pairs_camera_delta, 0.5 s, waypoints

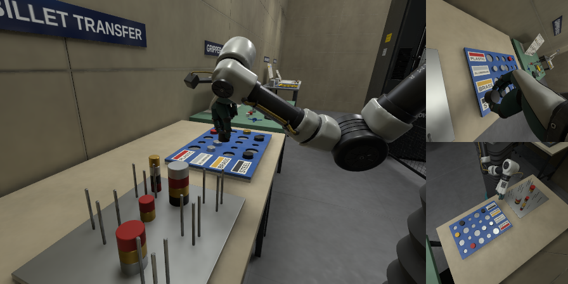R 33 -29 622, 16 91 39, -32 -33 89, 26, tips 15 26 124, 24 67 125, 6 66 126, -10 43 56, -22 42 51. Base. Camera 339, 3 -94 -34

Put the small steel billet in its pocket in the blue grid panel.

position x=+1 y=-1 z=+4 rotation rx=-0.2 ry=+0.0 rz=+0.0 grip=-15 thumb thumb_x=+3 thumb_y=+27 thumb_z=-9 index index_x=-3 index_y=-14 index_z=-5 middle middle_x=-1 middle_y=-13 middle_z=-5 ring ring_x=+0 ring_y=+0 ring_z=+0 little little_x=+1 little_y=+0 little_z=+1 | base forward=-10 left=-70 turn_left=+2.9
